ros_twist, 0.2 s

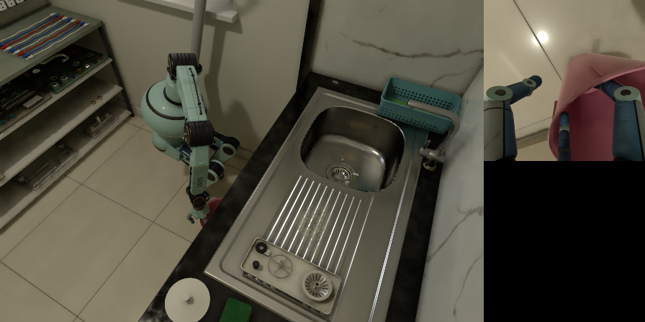R 202 -353 234, 0 0 -100, 88 48 0, 80, tips 0 -48 147, 41 24 147, -41 24 147. Base. Camera 750 -1008 1714, -28 58 -77, 91 42 -1

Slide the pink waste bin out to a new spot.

twist: {linear: {x: 0.000, y: -0.002, z: -0.008}, angular: {x: 0.00, y: 0.00, z: 0.00}}
gripper: {position: 0.080}
thumb: {thumb_x: 0.000, thumb_y: 0.000, thumb_z: 0.000}
index: {index_x: 0.000, index_y: 0.000, index_z: 0.000}
middle: {middle_x: 0.000, middle_y: 0.000, middle_z: 0.000}
cmd_vel: {linear: {x: 0.000, y: 0.000}, angular: {z: 0.00}}
